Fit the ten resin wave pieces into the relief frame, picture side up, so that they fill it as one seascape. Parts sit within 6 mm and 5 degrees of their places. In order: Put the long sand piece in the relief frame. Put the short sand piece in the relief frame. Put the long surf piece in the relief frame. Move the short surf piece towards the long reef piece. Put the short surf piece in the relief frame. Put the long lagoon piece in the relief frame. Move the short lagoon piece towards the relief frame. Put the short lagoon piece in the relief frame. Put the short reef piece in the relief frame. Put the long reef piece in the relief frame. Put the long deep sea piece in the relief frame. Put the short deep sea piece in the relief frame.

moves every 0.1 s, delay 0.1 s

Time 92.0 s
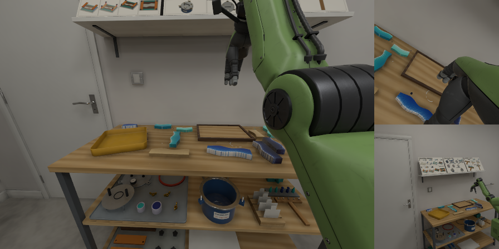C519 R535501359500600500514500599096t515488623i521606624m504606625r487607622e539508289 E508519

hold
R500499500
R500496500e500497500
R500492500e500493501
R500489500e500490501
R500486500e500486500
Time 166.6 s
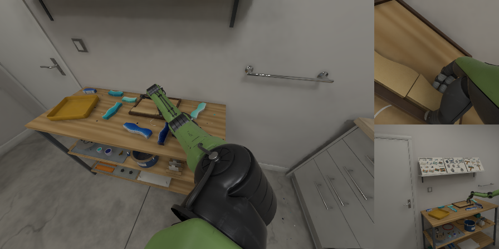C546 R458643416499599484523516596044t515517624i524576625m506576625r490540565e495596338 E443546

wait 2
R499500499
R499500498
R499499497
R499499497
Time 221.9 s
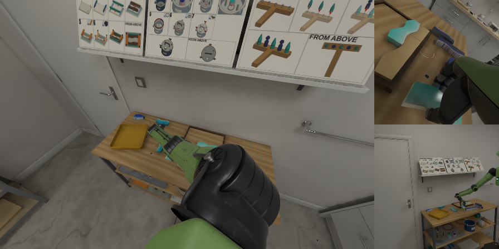C546 R478692368501600500591499459036t515521624i525573625m507572625r490542556e488612322 E443546

B478502435
B481501445
B487501463
R495499499
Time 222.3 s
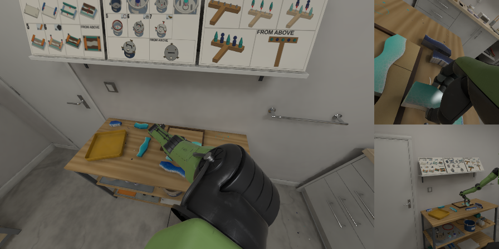C546 R477692369500600500591500459036t515521624i525573625m507572625r490542556e486612323 E443546

R496499499
hold
R499500500
hold
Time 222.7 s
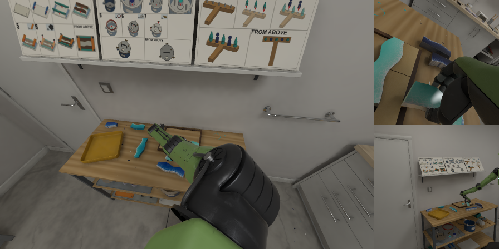C546 R477692369500600500591500459036t515521624i525573625m507572625r490542556e489612323 E443546

hold
Rt505537487r500501500
hold
hold
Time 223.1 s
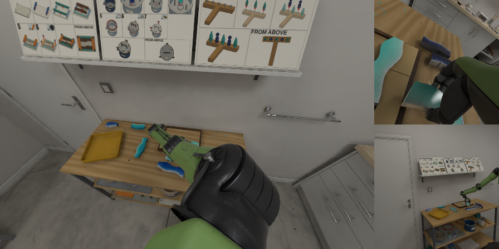C546 R477692369500600500591500459037t515520624i525573625m507572625r490543556e489612323 E443546

hold
hold
Rt504536487i497480494m499482493
hold
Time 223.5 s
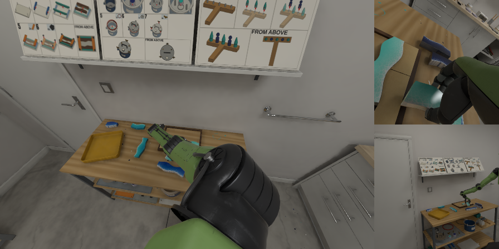C546 R477692369500600500591500459037t516520624i525573625m507571625r490543556e489612323 E443546

hold
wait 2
R499499503500497502500
R498499507499493504500
R497499510498489506500
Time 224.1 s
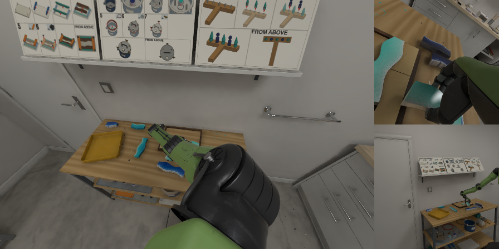C546 R477692369499600500592501461037t516520624i524573625m507571625r490543556e489612323 E443546

R495499513498486507500
R495499514498484507500
R495499515498484507500
R495499515499483507500
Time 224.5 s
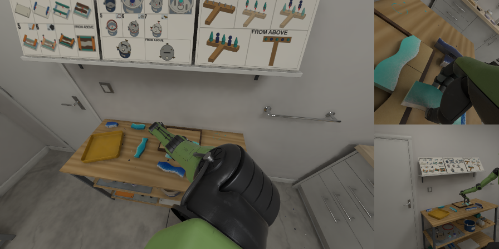C546 R475691374491600496597508478037t516520624i524573625m507571625r490543556e491613323 E443546

R495499515499483507500
R495500514499483506500
R495500514499483506500
R494499513500483505500
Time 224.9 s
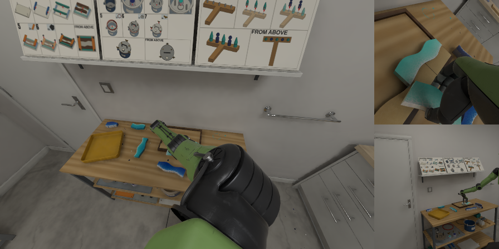C546 R472691380483598491599517501037t516520624i524573625m507571625r490543556e493612325 E443546

R494498512500483505500
R495498512500483504500
R495498512501483504500
R495497513501483504500t503537487i497480495
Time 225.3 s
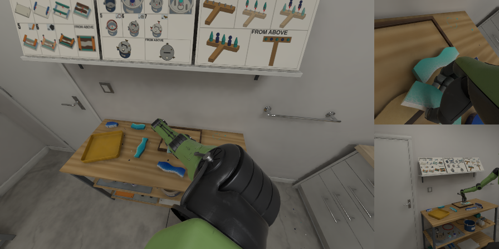C546 R470691385479597486594524525037t516520624i524573625m507571625r490543556e494612325 E443546

R495496512501482503500
R495495512501482502500
R495497510502482502500
R494497511502483502500
